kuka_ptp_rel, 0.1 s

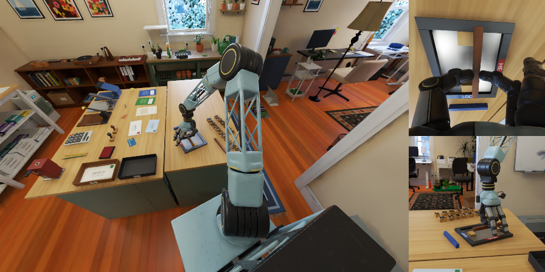R joints 30 45 33 106 -31 38 -73, 706 -44 53, 0 7 -100, -5 100 7, 8, tips 0 -18 158, 30 106 172, 0 14 160, -30 101 173. Torso joints 556. Camera 12 168 847, 60 -31 -74, -45 -89 0

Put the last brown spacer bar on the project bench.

PTP_REL {A1 1.66, A2 -0.90, A3 0.13, A4 1.67, A5 -0.01, A6 -0.71, A7 -0.97}
GRIP(0.0)
